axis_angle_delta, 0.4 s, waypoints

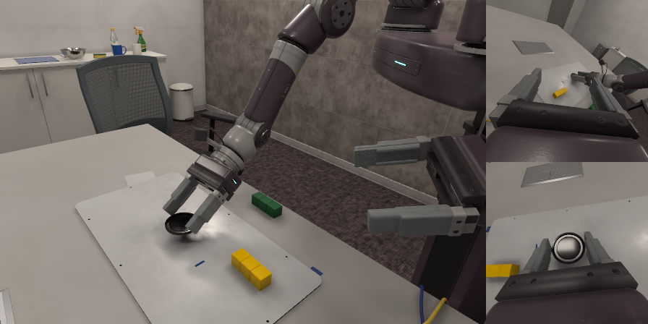R 518 178 778, 52 63 -57, 77 -64 0, 64. L 244 322 952, 97 -8 -22, -2 -96 26, 94. Camera 366 650 1132, 8 -89 -44, -99 -10 3

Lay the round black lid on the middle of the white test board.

right position: 0.1 0.4 -0.6; rotation: -0.48 -0.86 0.17 0.1; gripper: 5.5
left position: 0.0 0.0 0.0; rotation: 0.46 -0.83 -0.32 0.1
